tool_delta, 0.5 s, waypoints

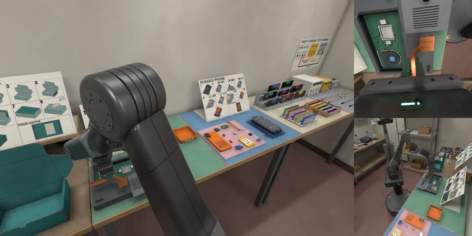R -276 575 469, -3 100 5, 45 6 -89, 11. Base. Camera 659, 0 52 85, 100 0 0

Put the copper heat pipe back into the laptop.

R527404508495500500489 B500500500
